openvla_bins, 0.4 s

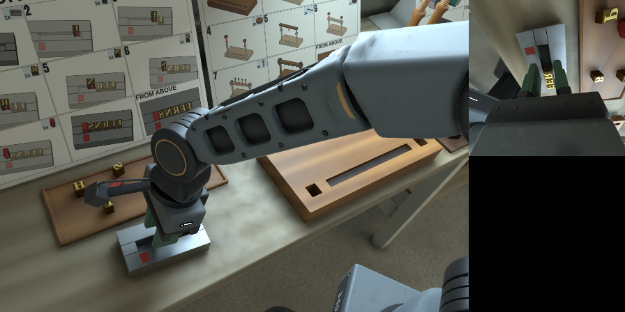R -109 110 614, -30 66 69, -43 -74 52, 25. Camera 1389, 15 -63 -76

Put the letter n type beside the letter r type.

129 108 126 122 152 151 68
